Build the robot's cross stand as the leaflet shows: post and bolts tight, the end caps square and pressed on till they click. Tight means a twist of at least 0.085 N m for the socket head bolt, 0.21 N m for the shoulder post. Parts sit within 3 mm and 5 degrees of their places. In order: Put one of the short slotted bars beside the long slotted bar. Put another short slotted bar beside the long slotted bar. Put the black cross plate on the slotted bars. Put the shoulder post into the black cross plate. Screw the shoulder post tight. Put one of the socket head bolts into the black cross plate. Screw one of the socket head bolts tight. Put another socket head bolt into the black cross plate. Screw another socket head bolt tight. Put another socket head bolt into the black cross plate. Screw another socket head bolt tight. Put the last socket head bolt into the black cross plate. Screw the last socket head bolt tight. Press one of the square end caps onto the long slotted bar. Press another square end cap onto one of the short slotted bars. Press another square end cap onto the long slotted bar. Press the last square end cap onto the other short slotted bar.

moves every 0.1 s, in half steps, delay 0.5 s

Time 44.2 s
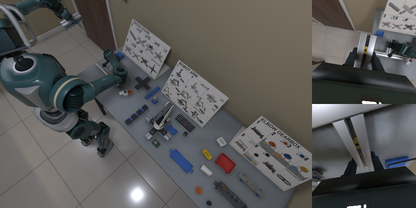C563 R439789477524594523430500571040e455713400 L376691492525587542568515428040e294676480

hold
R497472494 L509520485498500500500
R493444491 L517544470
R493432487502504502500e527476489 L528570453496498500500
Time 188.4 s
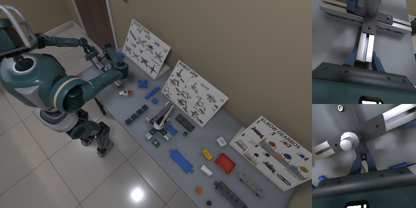C563 R428780467500600500433500574017e459702403 L397787475552566446428501431040e306720472

hold
hold
hold
R500500500500528500500
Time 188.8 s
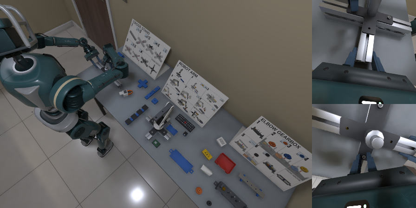C563 R428780467500600500403500525017e459701403 L397787475552566446428501431040e306720472

R500500500500574500500
R500500500498610500500
R500500500498624500500
R500500500498626500500
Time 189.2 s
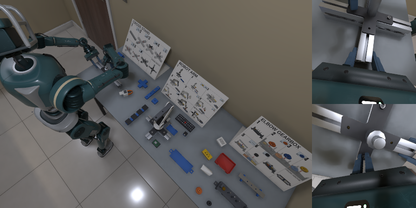C563 R428780467500600500403500523008e459701403 L397787475552566446428501431040e306720472

R500500500498626498500
R500500500498626500500
R500500500498626500500
R500500500498626500500
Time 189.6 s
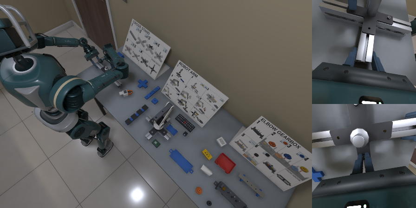C563 R428780467499600500430500571008e459702402 L397787475552566446428501431040e306720472

R500500500498626500500
R500500498498626500500
R500500498498624500500
R500500498498624500500
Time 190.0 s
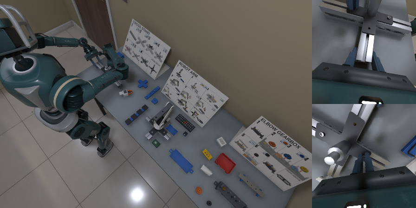C563 R428780467500600500513500599008e459704402 L397787475552566446428501431040e306720472

R500500500498626500500
R500500500498626500500
R500500500498626500500
R500500500498626500500
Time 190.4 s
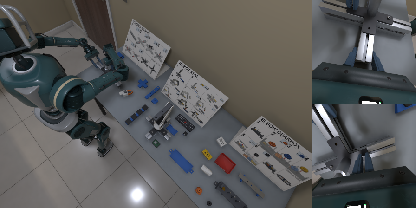C563 R428780467500600500586500552008e459706401 L397787475552566446428501431040e306720472

R500500500498626500500
R500500500500608500500
R500500500500576500500
R500500500500542500500
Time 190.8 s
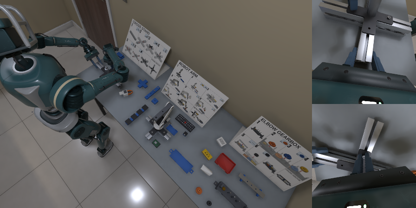C563 R428780467500600500594500466008e458708400 L397787475552566446428501431040e306720472

hold
R500500500500504500500
hold
hold
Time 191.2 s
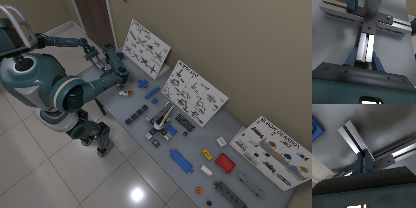C563 R428780467500600500540500408008e458711400 L397787475552566446428501431040e306720472

R500500500500500502510
hold
hold
hold
R500500500500472500500
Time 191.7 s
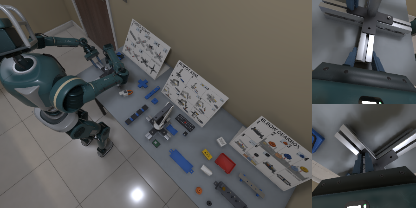C563 R428780467500600500528500404008e458711399 L397787475552566446428501431040e306720472

R500500500500424500500
R498500500502390500500
R498500500502378500500
R500500500502374500500
